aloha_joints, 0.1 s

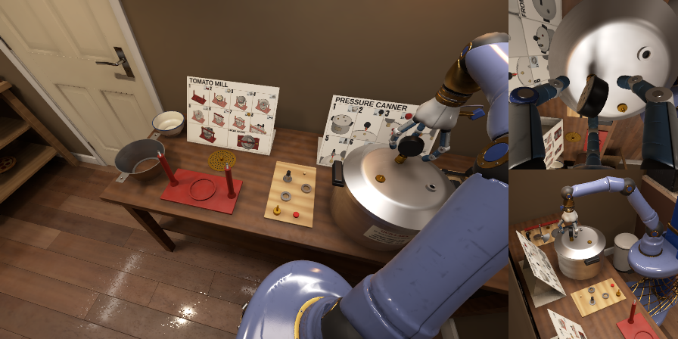R joints 38 30 28 68 -13 85 -170, 543 -182 304, 0 0 -100, -93 37 0, 80, tips 0 -48 147, 42 24 147, -42 24 147. Torso joints 476. Base. Camera 15 168 735, 62 14 -78, 22 -98 0
[0.655, 0.525, 0.480, 1.195, -0.235, 1.476, -2.967, 0.57, 0.000, -0.048, 0.147, 0.042, 0.024, 0.147, -0.042, 0.024, 0.147, 0.476, 0.000, 0.000, 0.000]

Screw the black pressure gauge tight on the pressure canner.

[0.655, 0.524, 0.479, 1.195, -0.234, 1.475, -2.962, 0.54, 0.000, -0.045, 0.147, 0.039, 0.023, 0.147, -0.040, 0.023, 0.147, 0.476, 0.000, 0.000, 0.000]
